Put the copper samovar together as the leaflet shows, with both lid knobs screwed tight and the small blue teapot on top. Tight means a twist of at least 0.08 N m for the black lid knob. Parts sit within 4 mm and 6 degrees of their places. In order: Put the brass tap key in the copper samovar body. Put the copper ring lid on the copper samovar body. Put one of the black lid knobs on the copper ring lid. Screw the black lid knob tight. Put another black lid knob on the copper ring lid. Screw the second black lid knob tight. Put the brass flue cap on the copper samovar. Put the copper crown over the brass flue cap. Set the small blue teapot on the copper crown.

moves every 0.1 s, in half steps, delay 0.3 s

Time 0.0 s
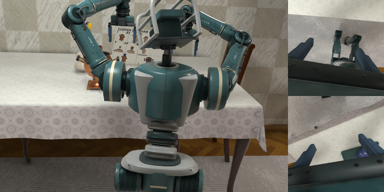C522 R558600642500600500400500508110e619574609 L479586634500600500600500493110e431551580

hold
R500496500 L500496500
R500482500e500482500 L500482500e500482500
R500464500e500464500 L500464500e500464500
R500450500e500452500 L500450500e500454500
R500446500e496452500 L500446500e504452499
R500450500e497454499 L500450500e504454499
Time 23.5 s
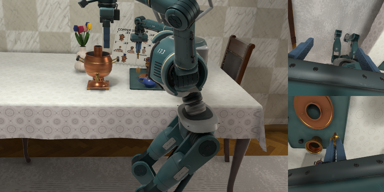C522 R499632770497599511406501467004e560587721 L471566528500600500491500600110e532531490

R490476407497466499500e522506491
R488476404498466501500
R491476405498464501500
R494476408497464499500e513482490
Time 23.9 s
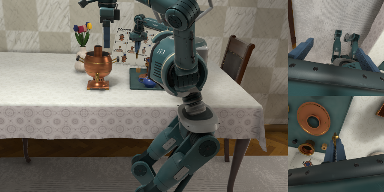C522 R497626752495599510417501444004e567587718 L471566528500600500491500600110e532531490

R491476411497464499500
R488476408498464501500
R484476410498464501500e493484503
R482478410497464499500e485476506
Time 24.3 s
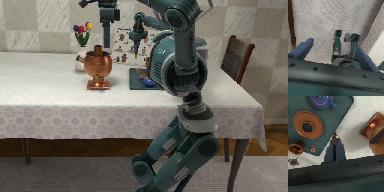C522 R495621733492599508433501426004e571586717 L471567528500600500491500600110e532531490

R470484413497464499500
R457490418500466500500
R444494423500466500500
R439496425498466501500
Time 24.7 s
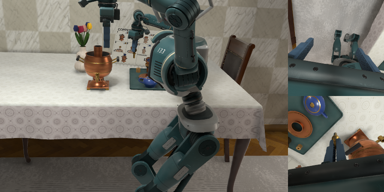C522 R492617714491599505454501411004e570583717 L471566528500600500491500600110e532530490

R433500427498464501500
R430502431498466501500
R427504438500466500500
R424504448500470500500
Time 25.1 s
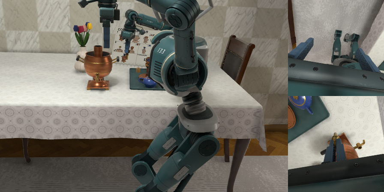C522 R481615698490599503478501403004e556583722 L471566528500600500491500600110e532531489

R419508463500478500500
R412512478498488501500
R406518491500492500500
R409522499501494502500
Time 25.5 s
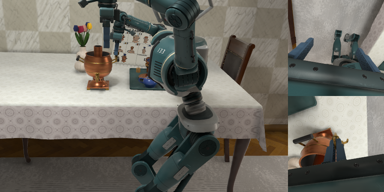C522 R465616686490599500500500400004e532589725 L471566528500600500491500600110e532531489

R424538504501496502500
R444550505501496502500
R466552507
R482542509
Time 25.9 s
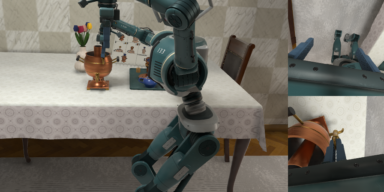C522 R447620684490599499506500400004e512595722 L471566528500600500491500600110e532531489

R494524507
hold
hold
hold
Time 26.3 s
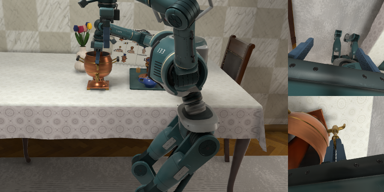C522 R440630686490599499508500400004e509598720 L471566528500600500491500600110e532531489

R501502502
R500506500
R502510499
R501512497
R501512497
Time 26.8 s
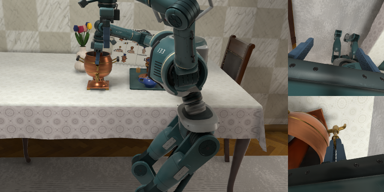C522 R440631686489599499508500400004e509598720 L471566528500600500491500600110e532531489

R499512498
R500512500
R500512500
R500510500
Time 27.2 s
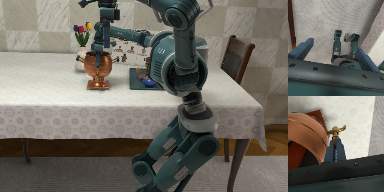C522 R440633685489599499508500400004e510599721 L471566528500600500491500600110e532531489

R500508500
R502510499
R500500500500500500500
R502498499
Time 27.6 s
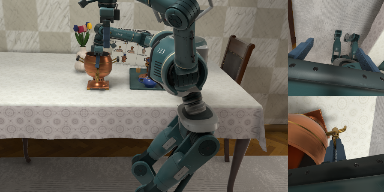C522 R440635685489599499508500400004e510599721 L471566528500600500491500600110e532531489

hold
hold
hold
hold
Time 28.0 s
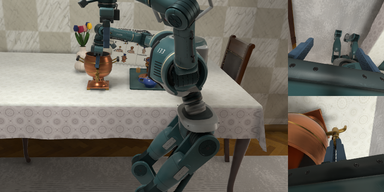C522 R440636685489599500508500400004e510599721 L471566528500600500491500600110e532531489

hold
R502500499499500498500
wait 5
R500502500
R500506500
R501508502
R503510501
R502510499
R502508499
R500508500
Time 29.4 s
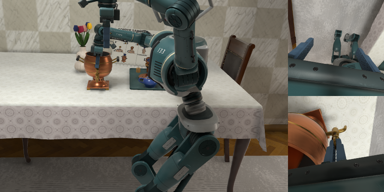C522 R440636685489599499508500400004e510599721 L471566528500600500491500600110e532531489

R500508500
R502510499
R502508499
R502508499
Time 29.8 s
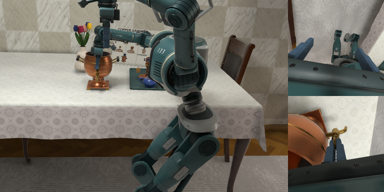C522 R440638685489599499508500400004e511599721 L471566528500600500491500600110e532531489

R501508497
R501510497
R502510499
R502508499
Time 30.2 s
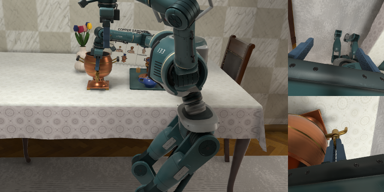C522 R440640685489599499508500400004e511600721 L471566528500600500491500600110e532531489

R502506499
hold
hold
R500500500
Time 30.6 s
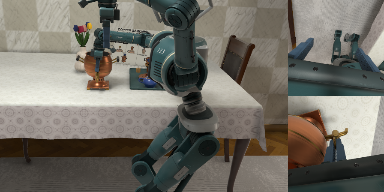C522 R440642685489599499508500400004e511600721 L471566528500600500491500600110e532531489

hold
hold
hold
hold
hold
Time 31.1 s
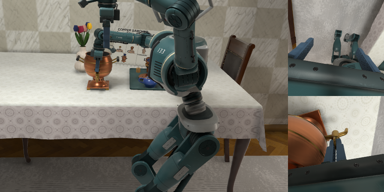C522 R440642685489599499508500400004e511600721 L471566528500600500491500600110e532531489

R502500499
hold
hold
hold
R500502500
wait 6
R500502500500500500515
R500500500500500500509
hold
hold
hold
R501476502
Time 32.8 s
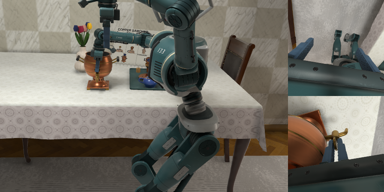C522 R440642685489599499508500400013e511600721 L471566528500600500491500600110e532531489

R501452502
R506432500
R516424498500502500517
R535430497499506498500
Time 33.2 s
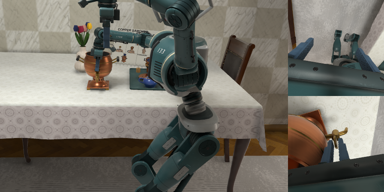C522 R440639686489599499508500400013e511600721 L471566528500600500491500600110e532531489

R554442501499510498500
R572460504501514497500
R582474507501518497500
R588484511499518498500
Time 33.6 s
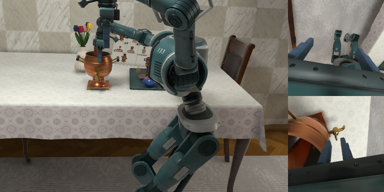C522 R445625685490599499505500400029e510597721 L471566528500600500491500600110e532531489

R587490515499518498540
R583498532499522496540
R576504548499524496540
R569512561499526496540e613464488
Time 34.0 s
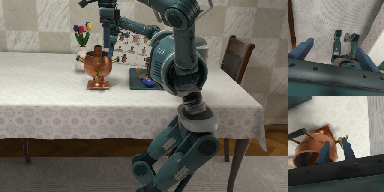C522 R462619687490600501493500400030e524591724 L471566528500600500491500600110e532531489

R564518565499526496500
R564520570499526496500
R562518572499526496500
R562518572499526498500
